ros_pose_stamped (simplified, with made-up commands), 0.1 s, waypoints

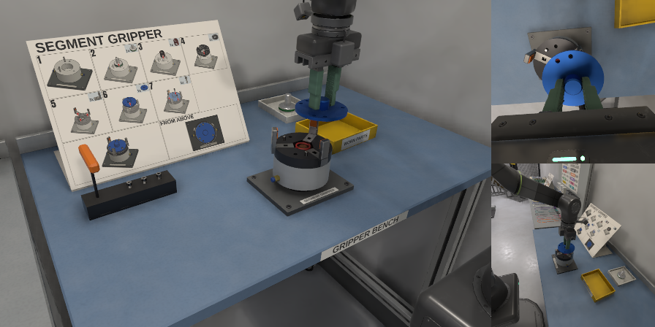R 466 76 183, 0 0 -100, -1 -100 0, 27. Base. Camera -38 579 459, 72 -48 -51, -55 -84 1
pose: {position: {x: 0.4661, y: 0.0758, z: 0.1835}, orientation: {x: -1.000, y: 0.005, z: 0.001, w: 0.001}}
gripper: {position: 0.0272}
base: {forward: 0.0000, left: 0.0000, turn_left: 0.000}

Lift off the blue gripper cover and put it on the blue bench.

pose: {position: {x: 0.4589, y: 0.0269, z: 0.1767}, orientation: {x: -1.000, y: 0.006, z: 0.001, w: 0.000}}
gripper: {position: 0.0000}
base: {forward: -0.0002, left: -0.0002, turn_left: 0.000}
